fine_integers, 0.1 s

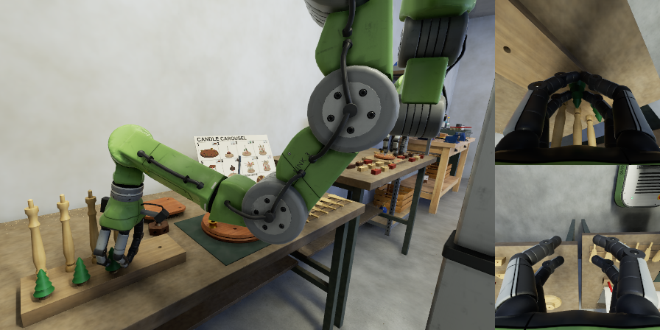R 242 -630 1020, 0 0 -100, 0 100 0, 46, tips 18 -31 147, 18 31 146, -18 31 146, -18 -31 146. L 439 383 826, 12 12 -98, -70 71 0, 0, tips 18 9 144, 18 -4 142, -18 -15 146, -18 14 146. Base. Camera -99 512 1160, 71 -66 -22, -67 -74 5
24154,-63011,101991,-1,-31398,-26,4638,1842,-3132,14660,1842,3106,14637,-1842,3105,14637,-1842,-3106,14637,43883,38293,82571,-11275,27570,963,0,1825,919,14363,1842,-363,14209,-1842,-1486,14587,-1842,1448,14597,0,0,0

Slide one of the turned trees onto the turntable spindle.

24142,-63005,101999,-1,-31401,-28,4691,1842,-3194,14682,1842,3137,14643,-1842,3137,14643,-1842,-3138,14642,43881,38248,83800,-11279,27567,963,1429,1819,1530,14692,1842,-1503,14704,-1842,-1526,14707,-1842,1525,14714,-3,-7,-1
